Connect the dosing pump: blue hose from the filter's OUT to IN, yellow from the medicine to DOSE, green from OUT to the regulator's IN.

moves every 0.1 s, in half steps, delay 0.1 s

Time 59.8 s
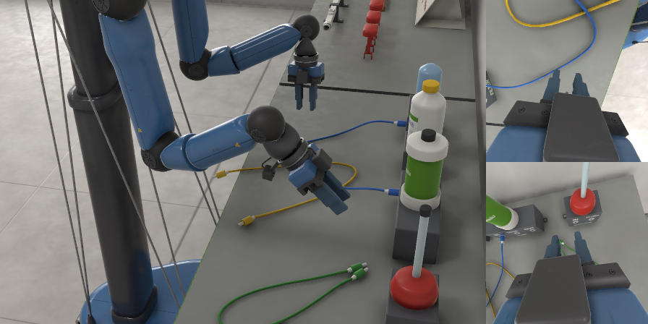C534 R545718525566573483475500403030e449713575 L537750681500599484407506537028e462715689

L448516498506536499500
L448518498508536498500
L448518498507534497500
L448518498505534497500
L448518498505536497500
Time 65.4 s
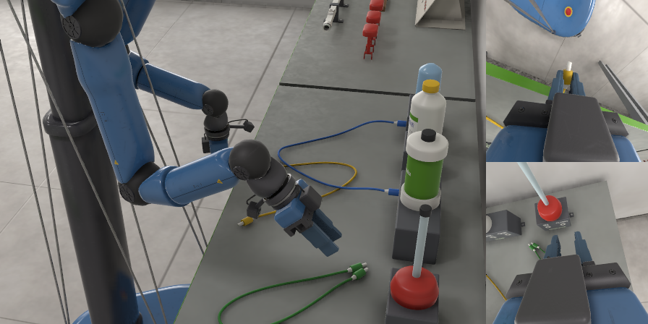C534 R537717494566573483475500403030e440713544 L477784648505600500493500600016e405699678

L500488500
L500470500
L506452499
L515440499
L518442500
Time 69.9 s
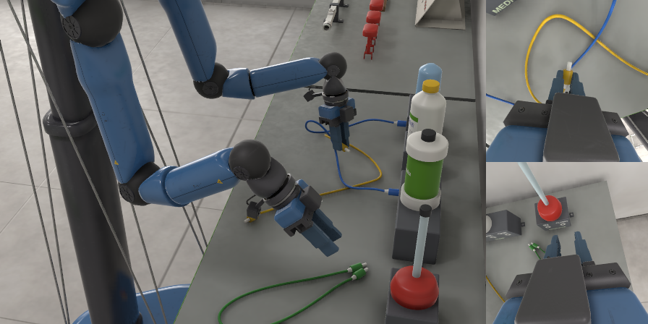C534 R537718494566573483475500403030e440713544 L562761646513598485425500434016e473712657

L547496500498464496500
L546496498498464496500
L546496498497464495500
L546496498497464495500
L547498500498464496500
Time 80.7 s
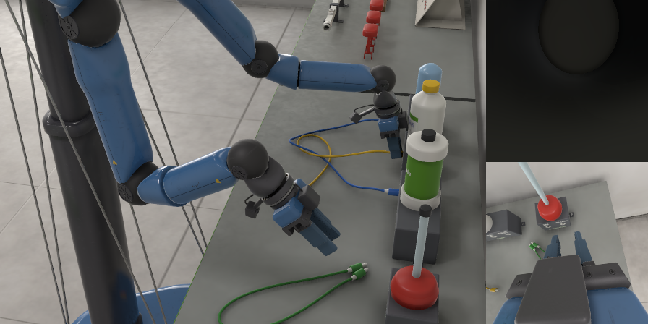C534 R537717495566573483475500403030e440713544 L599768645525597493475500403016e506697654

L504500500
L501500502
L496500502
L496500502
hold
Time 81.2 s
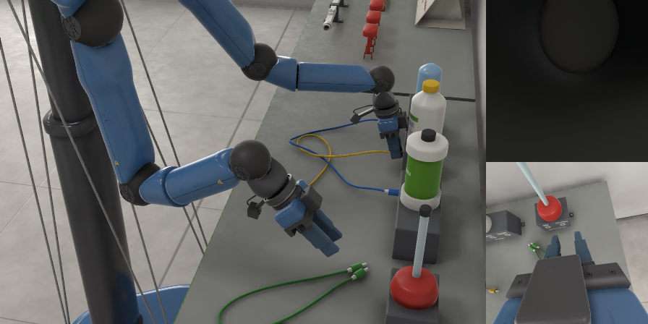C534 R537718494566573483475500403030e441713544 L599768645526596493475500403016e505698654

hold
L496500502500498500515
L496500502500498500514
hold
hold
hold
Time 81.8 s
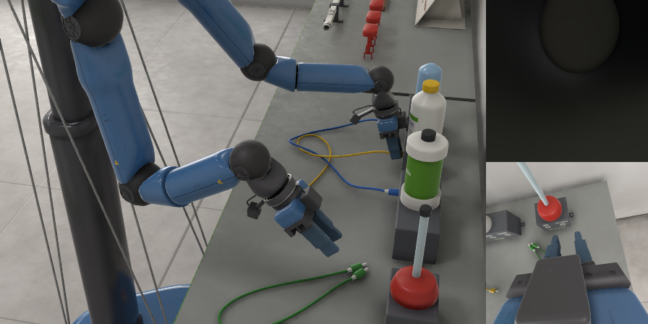C534 R537718494566573483475500403030e441713544 L599768645527596493476500403028e504699654

hold
L496484500
L489458501
L477446498500508500500
L461454492500520500503
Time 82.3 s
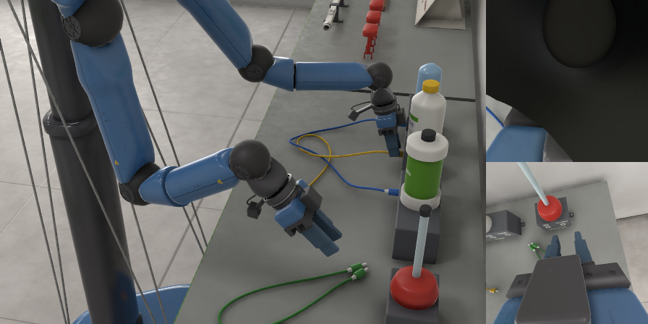C534 R537718494566573483475500403030e440713544 L597764645527596493476500403030e502700654

L453472485500530500500
L450488479500536500500
L451498477501536502495
L451500477499536503500
L449498478498538501500
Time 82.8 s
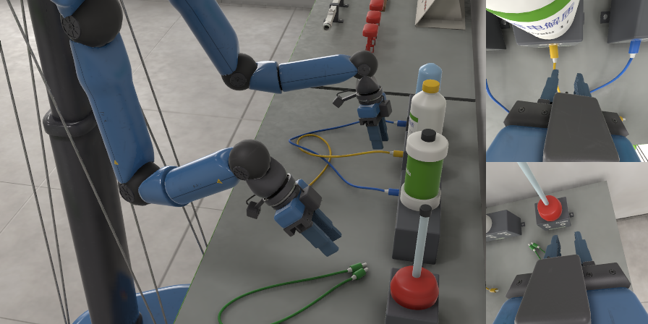C534 R537717494566573483475500403030e440713544 L585757641524596487451500413033e491706655

L450498479500538500500
L450498479500536500500
L452500478500536500500
L452500478500536500500
L451498477500536500500
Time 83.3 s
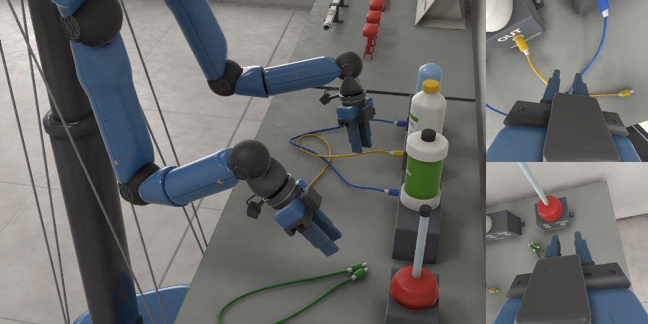C534 R537717494566573483475500403030e441713544 L572757634518596479423500436028e482710655

L451500477501536502500
L452500478499536503500
L452498478498536501500
L450498479500538500500
L450498479500538500500
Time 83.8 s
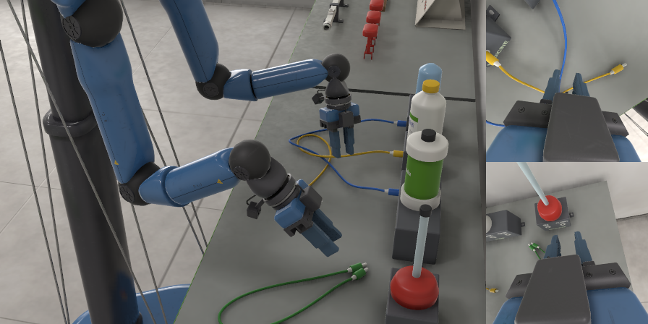C534 R537718494566573483475500403030e441713544 L558756628509596474406500466028e474712655

L450498479500536500500
L452498478500536500500
L450500479501536502500
L450498479501536502500
L452498478498536501500
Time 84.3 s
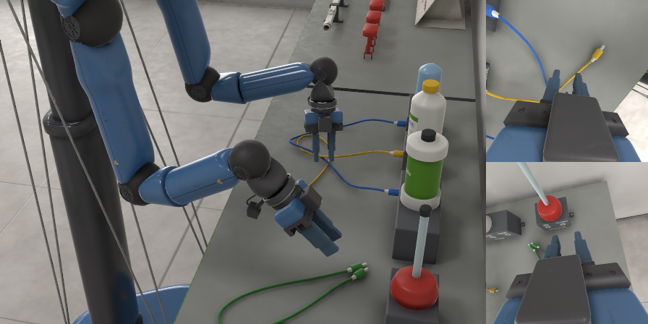C534 R537718494566573483475500403030e441713544 L544756622500596473400500501028e467713655

L451502477498536501500
L449510476500536500500
L453528476500532500500
L465550477500524500500
L477550484501514502500
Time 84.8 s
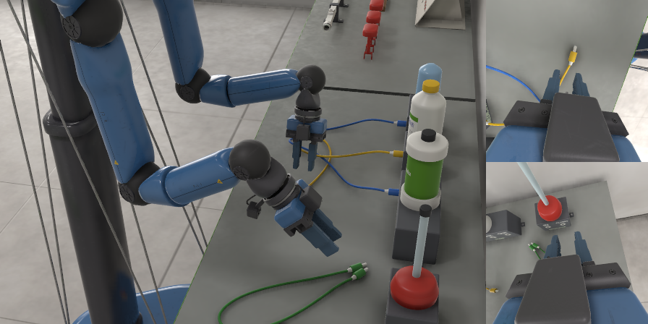C534 R537717494566573483475500403030e441713544 L531759615491596475406500534028e461714655

L492530493
L499512498
L500502500
hold
hold
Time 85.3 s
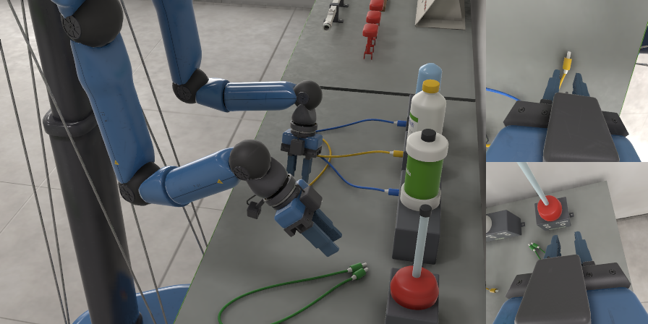C534 R537718494566573483475500403030e441713544 L528766613489596476408499540028e459714655

hold
L495520489498500501500
L491540480
L491546482
L497544488
L499532494499500498500
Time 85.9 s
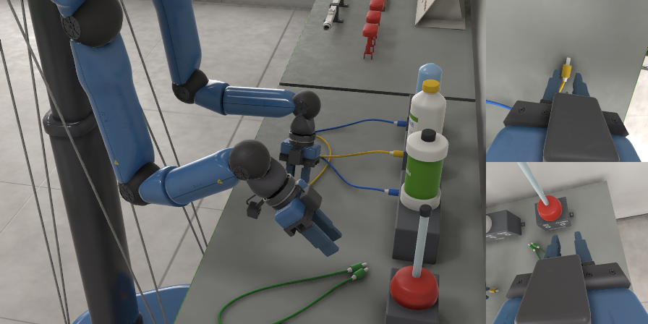C534 R537718494566573483475500403030e440713544 L526773610488596475408499540028e459714655

L498518496
L497508499
hold
hold
L500500500500500500472
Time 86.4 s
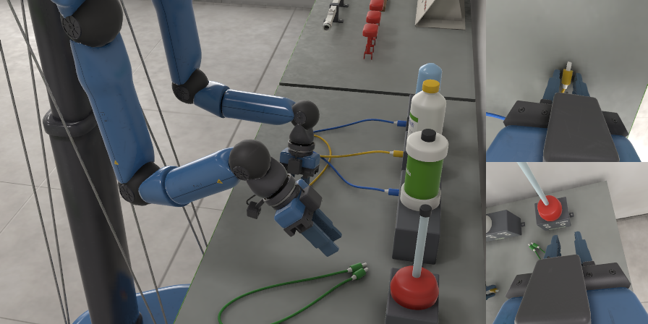C534 R537717494566573483475500403030e441713544 L526778609489596475408500540028e459714655

hold
hold
hold
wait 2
L500496500
L502480499
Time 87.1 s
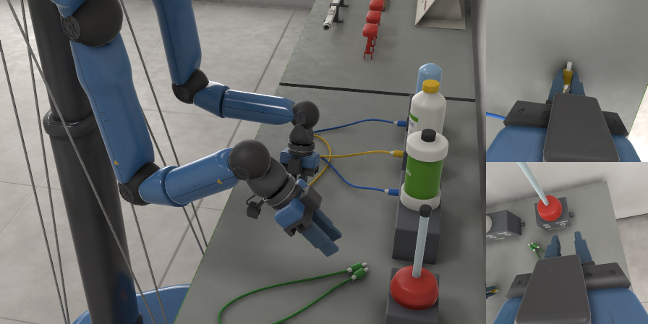C534 R537717494566573483475500403030e440713544 L526778609489596475408500540016e459714655

L504460498
L509446496
L515440490
L515446489
L509462491
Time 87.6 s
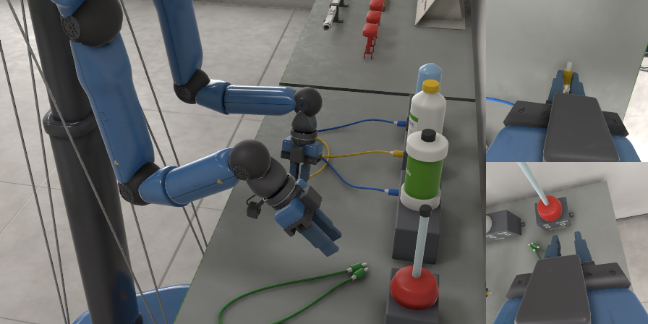C534 R537717494566573483475500403030e441713544 L528767608489596475408500540016e461714654

L505480496
hold
hold
hold
R506512517501492506500 L513498490500490500500
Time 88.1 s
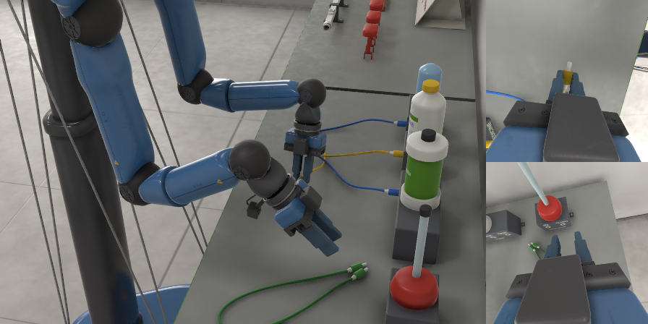C534 R537717494566573483475500403030e441713544 L530762607489596475408500540016e463714653

R514526538502486510500 L526498481500478500500
R520538552502480514500 L534498475500470500500
R522544560502474519500 L539496470500466500500
R522546565503474521500 L540496468500464500500
R522546565502474519500 L540496468499462498500
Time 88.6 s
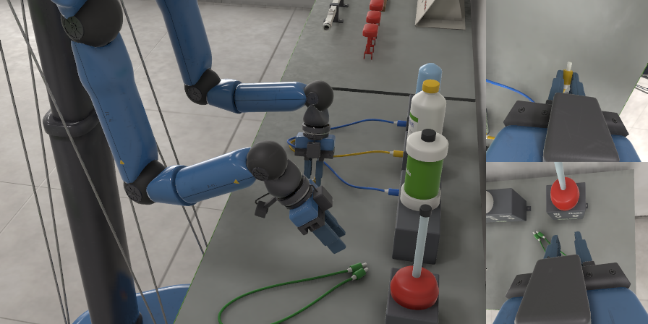C534 R542727507558582495492499400030e443713544 L538761601495596473401499517016e468713651

R523544567501472520500 L537496471500462500500
R523544567499472521500 L536496474500464500500
R522544565498474519500 L534498477500464500500
R520544561498476519500 L533498480499462498500
R517536550498480514500 L527496483499462498500
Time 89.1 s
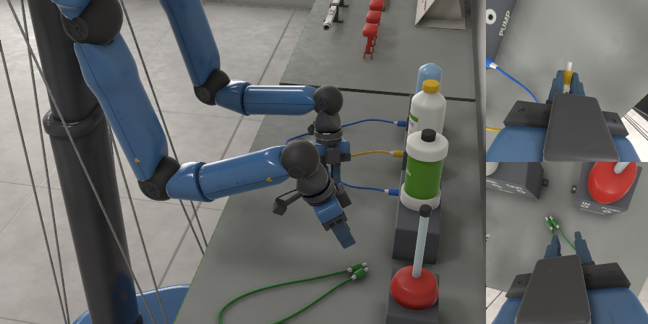C534 R548739525541591507518499402030e451711545 L548761593505596473402499481016e474711647

R513524536498484510500 L524496484500464500500
R505512520 L522496485500464500500
R501502506501498502500 L521496488500462500500
L521498488500462500500
L521498488502464499500
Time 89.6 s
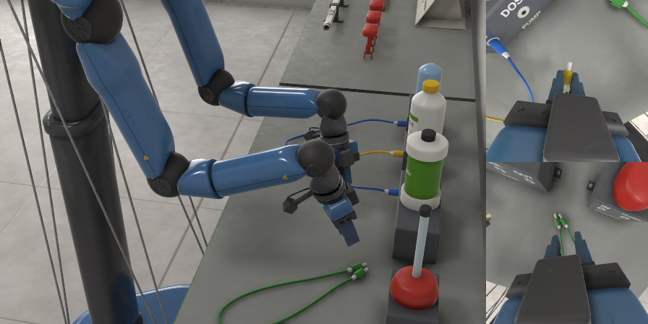C534 R551744532534594509527500404030e455710546 L555760589514596476415499447016e477710644

L521498488500464500500
L521496488500464500500
L521496488500464500500
L521498488500462500500
L521498488500462500500
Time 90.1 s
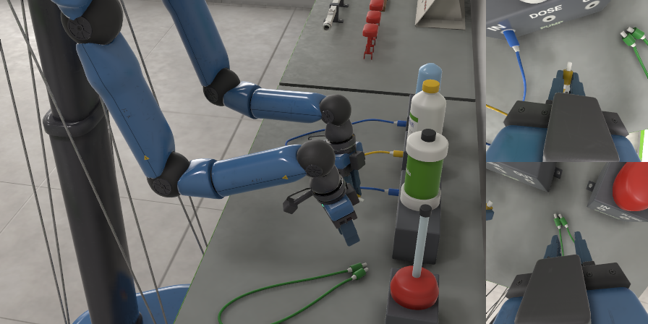C534 R551744532534594509527500404030e456710546 L561760586521596483439500421016e481708640

L521498488500464500500
L521500488500464500500
L522506490500464500500
L530524488500472500500
L534542488500482500500
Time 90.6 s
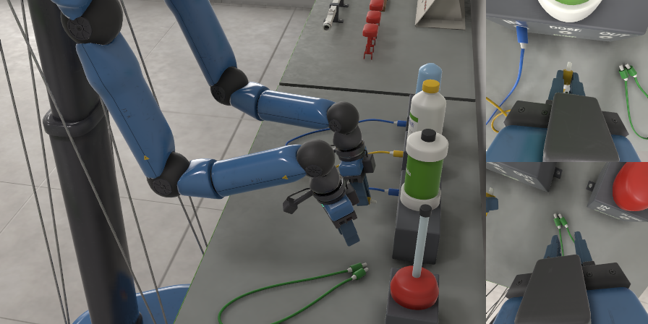C534 R551744532534594509527500404030e456710546 L568761583526596491470499405016e486705634

L525534492
L512518497500498500500
hold
hold
hold
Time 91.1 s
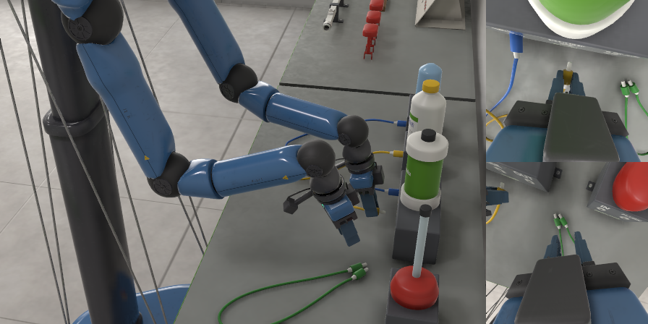C534 R551744532534594509527500404030e456710546 L572767581526596493475500403016e492701631

hold
hold
hold
hold
hold
hold
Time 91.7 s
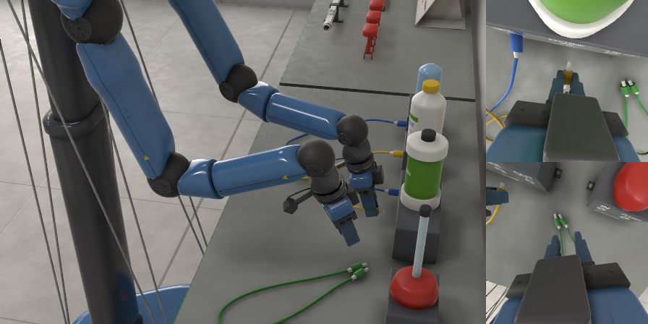C534 R551744532534594509527500404030e456710546 L572767581526596493475500403016e491701631

L513500505
L526502508500498500500
L529500506
L526500503
L522498500
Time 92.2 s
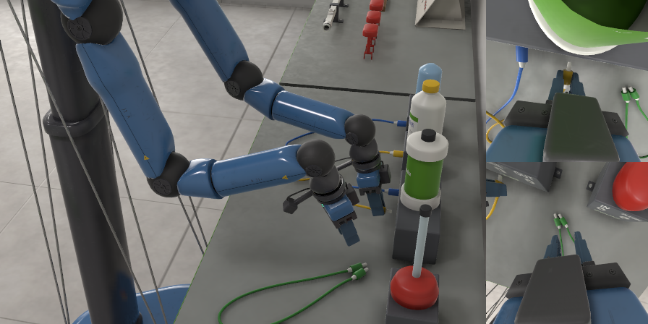C534 R551744532534594509527500404030e456710546 L577768583526596493476500403016e495699630

L519498498
L520498495
L522498494
L526498494
L526498494
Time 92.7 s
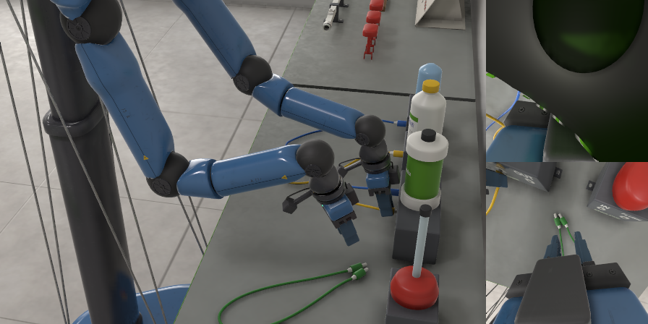C534 R550744532534594509527500404030e456710546 L582768582525597494476500403016e501694627

R502502499 L522498496
hold
L508498498
L503498501
L498498501
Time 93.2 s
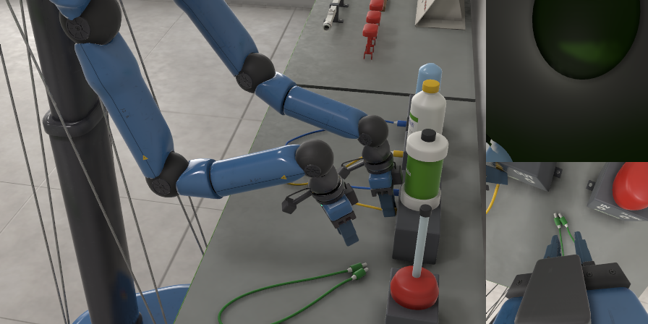C534 R550744532534594509527500404030e455710546 L583768582525597494476500403016e503693626

L494498501
hold
hold
L495498503500500500515
L495498503500500500514
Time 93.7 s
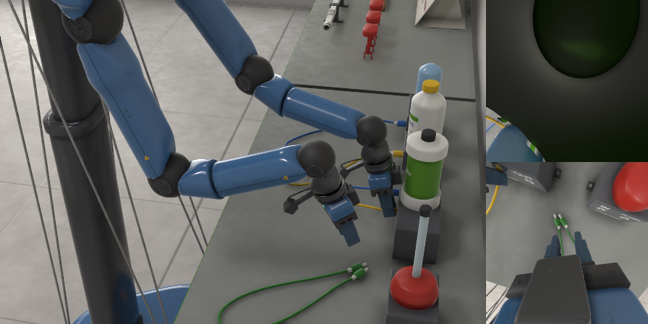C534 R551744532534594509527500404030e456710546 L583768581526596493476500403016e501694627

hold
hold
hold
hold
R500502500500500500503 L498496501
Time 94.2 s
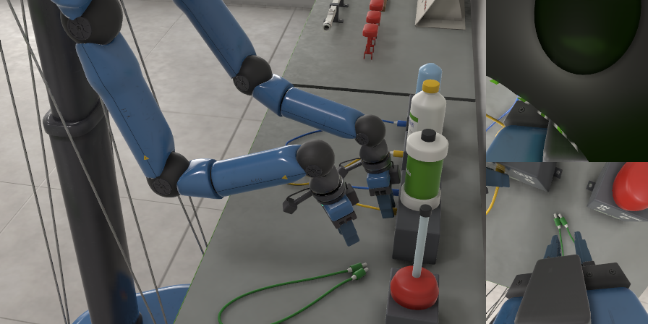C534 R550744532534594509527500404030e456710546 L582768582526596493476500403030e501695627

R505516502499492503500 L496478500
R507532506499484503500 L488456503
R510544506499476503500 L482442518499500494500
R510554506498472505503 L478438533496500486540
R511556508496470506503 L474444552494500478540
